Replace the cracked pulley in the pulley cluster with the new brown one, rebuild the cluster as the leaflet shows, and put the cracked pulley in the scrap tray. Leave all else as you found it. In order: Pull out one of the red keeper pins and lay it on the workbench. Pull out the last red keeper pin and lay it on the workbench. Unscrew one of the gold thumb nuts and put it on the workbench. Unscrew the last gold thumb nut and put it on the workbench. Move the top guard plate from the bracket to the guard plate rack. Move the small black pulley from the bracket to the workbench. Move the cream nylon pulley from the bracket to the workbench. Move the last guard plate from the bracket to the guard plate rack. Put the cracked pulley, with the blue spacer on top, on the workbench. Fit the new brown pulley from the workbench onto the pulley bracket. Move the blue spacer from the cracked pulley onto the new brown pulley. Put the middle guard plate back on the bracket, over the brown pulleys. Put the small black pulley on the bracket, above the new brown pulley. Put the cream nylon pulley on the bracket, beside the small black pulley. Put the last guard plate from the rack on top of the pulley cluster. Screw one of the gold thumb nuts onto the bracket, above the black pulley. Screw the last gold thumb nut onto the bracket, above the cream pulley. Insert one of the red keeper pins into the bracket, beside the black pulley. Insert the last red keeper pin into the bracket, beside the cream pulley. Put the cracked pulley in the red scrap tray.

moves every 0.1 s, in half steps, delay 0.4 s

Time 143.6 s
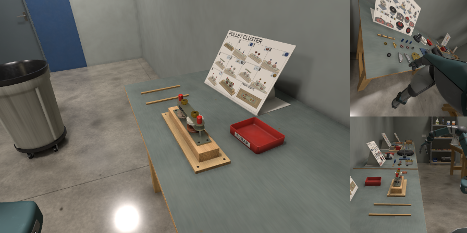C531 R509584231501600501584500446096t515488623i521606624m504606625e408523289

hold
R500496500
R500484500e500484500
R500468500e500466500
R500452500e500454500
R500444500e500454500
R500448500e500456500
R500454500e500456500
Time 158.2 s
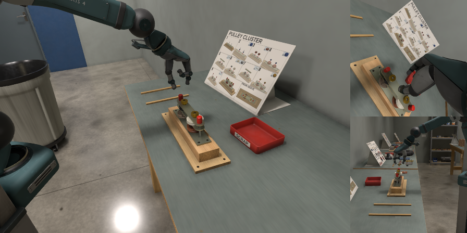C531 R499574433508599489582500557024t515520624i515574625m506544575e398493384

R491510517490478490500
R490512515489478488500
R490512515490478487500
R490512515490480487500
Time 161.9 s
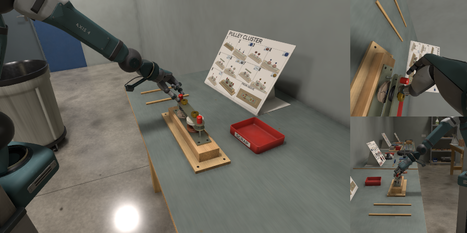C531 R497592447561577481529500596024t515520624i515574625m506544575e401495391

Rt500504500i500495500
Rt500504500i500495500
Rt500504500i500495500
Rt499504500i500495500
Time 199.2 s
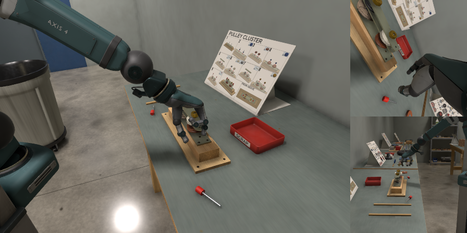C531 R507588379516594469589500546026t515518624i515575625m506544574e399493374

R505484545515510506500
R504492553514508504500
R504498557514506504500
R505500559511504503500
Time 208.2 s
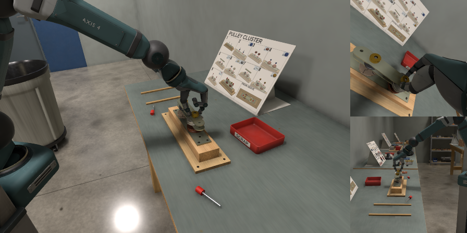C531 R509592414500600500597500526010t515529624i515564625m507544570e408497382

Rt496517496
Ri502484495
Rt496518495
Rt498515496i500486495
Rt495509497i501492497
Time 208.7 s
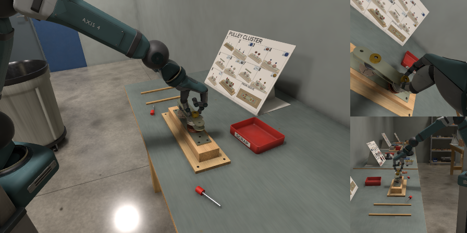C531 R509592414500600500597500525009t515529625i520563625m507544570e408497382

Rt491501499i503500499
Rt489498499i504503500
Rt493497499i501504500
Rt501496500i496504500
Rt507496500i492504500
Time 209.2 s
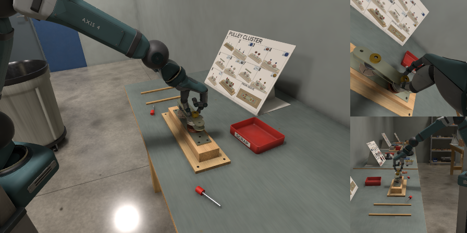C531 R509592413500600500597500525009t515529625i523563625m507544570e408497382

Rt509497500i492502500
Rt499500500i501500500
Rt502500500i498500500m500499503
Rt502500500i497500500m500499504
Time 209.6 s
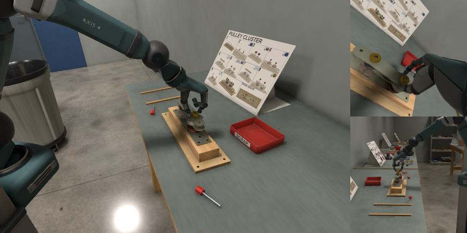C531 R509592413500600500597500526016t509526624i521568625m507544570e408497382

Rt504504500i495501500
Rt503506500i498497500
Rt501505500i499496500
R500502500t501500500i500495500
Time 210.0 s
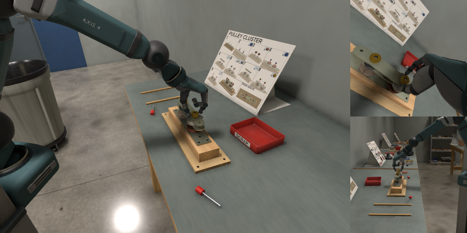C531 R509592413500600500597500526016t512525624i519569625m507544572e408497382

Ri500495500
Rt501511497i501490497
Rt503529490i504475490m500500497
Rt505542480i507463481
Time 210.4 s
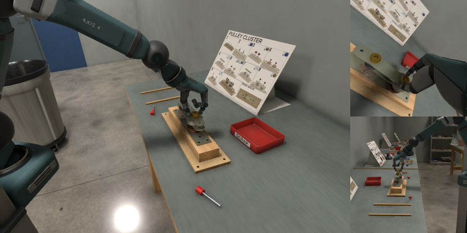C531 R509592413500600500597500526012t515528625i515567625m507543574e408497382

Rt505542478i508462479m500500497
Rt505542478i508461478m500500497
R501498502496494497500m500500497
R502498503491486496500m500500497
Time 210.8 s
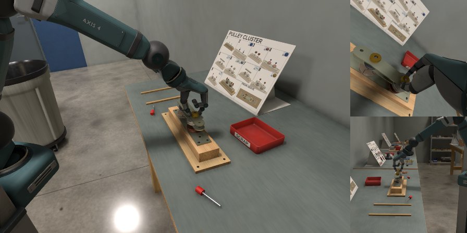C531 R509592413500600500597500526009t516530624i515564625m507543572e408497382

R500498504488480495500t503541478m500500497
R500498504485480494500
R500500504485478494500m500500497
R500500504487478493500
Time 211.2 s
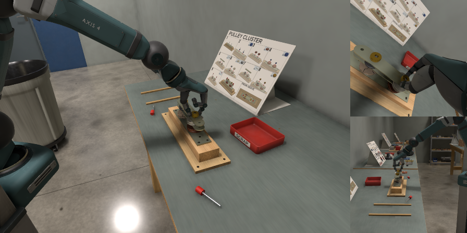C531 R509592413501600498596500528008t517531624i515564625m507544569e408497382

R499500503487480493500
R500500504487480493500t500540479m500501498
R500500504490486494500
hold
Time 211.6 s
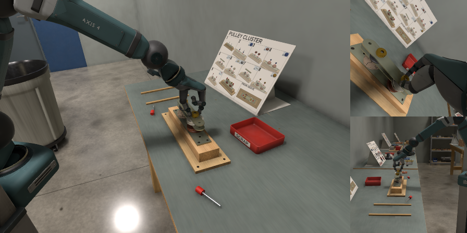C531 R509592413505599489591500542008t519531624i515564625m507544565e408497383

R501500502499498498500t497540479
hold
hold
R501500502496494497500
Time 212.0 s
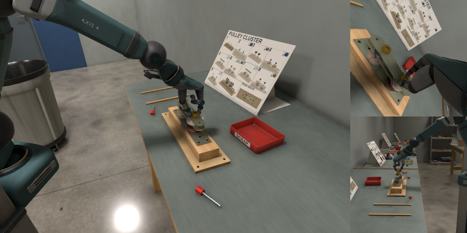C531 R509592413511598483586499552008t521532624i515564625m507545563e407497383

R500502504491486496500
R500502504489482492500
R499502503488480491500t496539479i508460477
R497502504488480491500
R497504504488482491500t494539480
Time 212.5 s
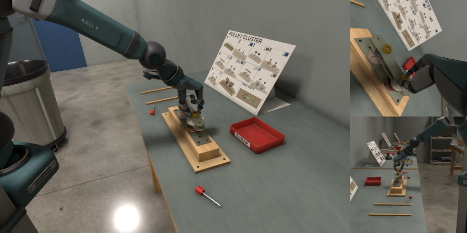C531 R509592414513597481583500555007t521532624i515564625m507545563e407496383

R497504504490482490500
R498502505490482490500
R498502505492488493500
Rt493538480
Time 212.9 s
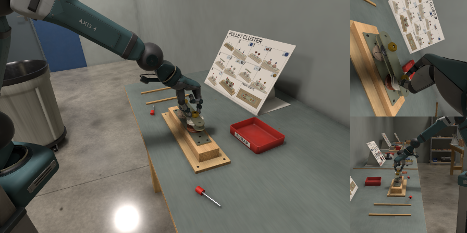C531 R509592413521595475577500564007t521532623i515564625m507545563e406496383

R500502504499496498500
hold
hold
R498502505495492496500t492538480i508459476
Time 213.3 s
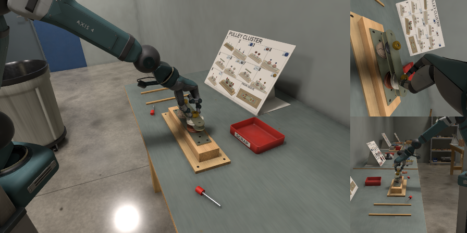C531 R509592413529592472571500571007t521532623i515565625m507545563e405496383

R497504506491486491500
R497504506490484490500
R497504506490484490500
R497502506491486489500
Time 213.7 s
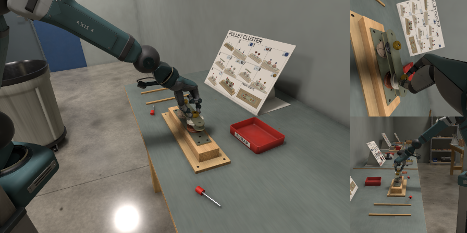C531 R509592413530591472570499571007t521532623i515565625m507545563e405496383

R498502505491486489500t493538480i508458475
R498502505493490492500
hold
hold
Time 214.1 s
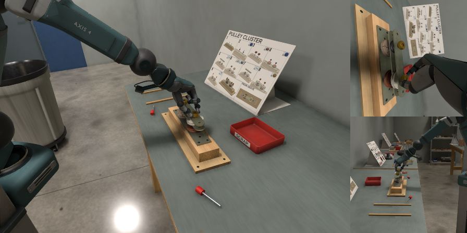C531 R509592413539587469563500578007t519532623i515565625m507545563e404495383

Ri506460477
hold
R501498497495496496500t506542479i505463479
R496504489492492493500t512517491i505468481
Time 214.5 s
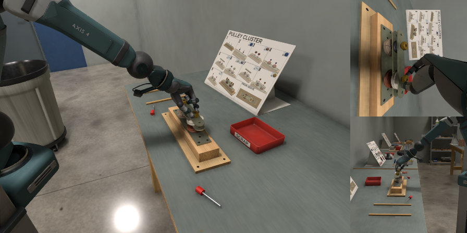C531 R509593414544584468559500581008t511530624i516563624m507545563e403495383

R492500482491490489500t510509496i504474484
R499498494500500500500t509509496 B500500500
Rt509510495
Rt509512494i505473483
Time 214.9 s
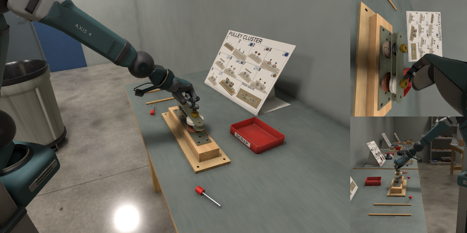C531 R509592416548582468556500583000t509559612i519551621m507546562e403495384

hold
Rt509514492i505474483
R497498490i505473482
Rt509515491
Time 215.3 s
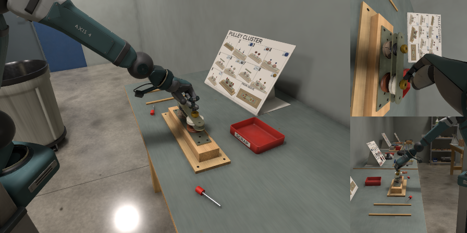C531 R510592417549582469555499583000t510558614i519549620m507546563e403495384

Rt509513492i504475484
R496496489t507499501i501489494m500498503
R496494489t503474509i498514503m499497508
Rt501461509i496527504m499498510
Rt502462508i492531503
Rt505465505i496519501m500500504
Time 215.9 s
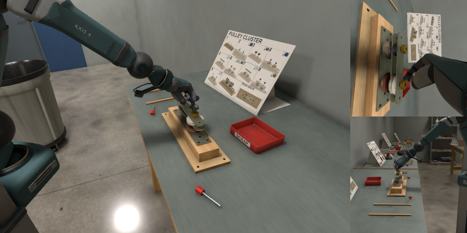C531 R509592417549582469555499583000t510558614i519548621m507546563e403495384

R498506497t505471503i498506500m500500502
Rt506469503
R493508492501502502500t506467503
R492508493t507465503
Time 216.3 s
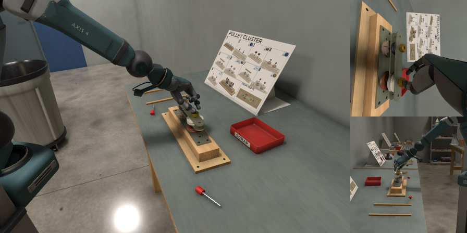C531 R509591416549581469555499583009t512536621i516576625m506544573e402495383

Rt508463502
R490508490499500503500t505479503i500499500
R489504488496498500500t503496502i500491499m500500499
R487496489495496498500t503511498i502477495m500500497
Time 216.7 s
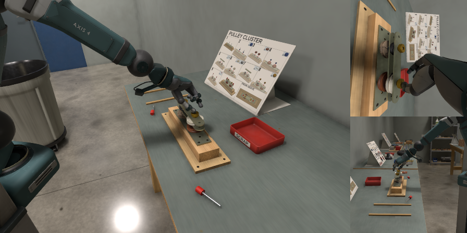C531 R510590417550581469555498583016t513530621i515578625m506543574e403495384

R491486491494494497500t502487503i500500501m500500499
R496482497t502484503m500500501
R501488497501502502500t500485502i499512502
R502492495506508506500t500495501
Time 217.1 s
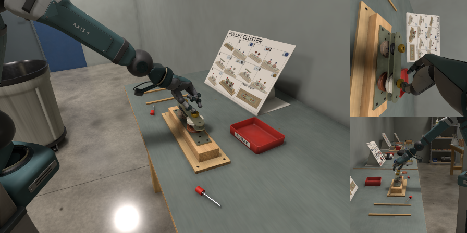C531 R510590416551580468554499584011t513532621i515573625m506543574e402495384

R501496493506510510500
R502498495507512512500
R502500495510512513500
R501498493510514513500
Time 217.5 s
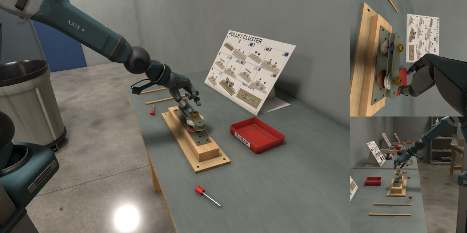C531 R509587415551580468554500584026t515518624i515575626m506543574e400494383

R499498494510514513500
R500498496511516512500
R502498495511516512500
R501498493511518512500
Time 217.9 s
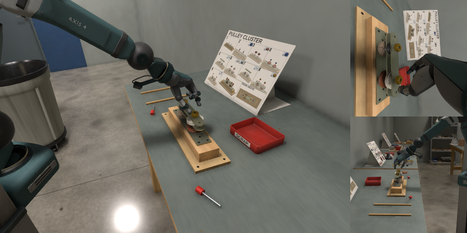C531 R509587414541586469560500580026t515518625i515575625m506543574e401494382

R502498495511518512500
R502498495513520511500
R504500495513520511500
R504500495513520511500
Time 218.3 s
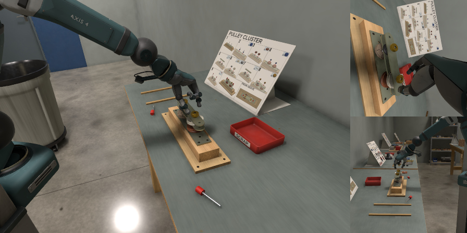C531 R508587413528592472570500571026t515518625i515575625m506543574e402494382

R503500498512520509500
R503498498514520508500
R503500498514520508500
R503502496514520508500
